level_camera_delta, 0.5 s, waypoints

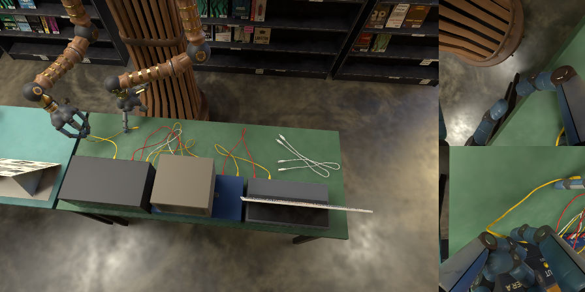R -698 1148 601, 43 86 -26, 74 -50 -45, 0, tips 0 17 153, 9 0 177, 0 -24 111, -11 0 177. L -490 1240 799, 6 98 17, 94 0 -35, 26, tips 0 22 162, 146 0 157, 0 -23 163, -145 0 159. Base. Camera 2061, -2 91 41, 100 3 0

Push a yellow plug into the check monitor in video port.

R500500500t500502498i489500494m500498502r512500493 L498450495501500500501t500500500i500500500m500500500r499501499 B500500500
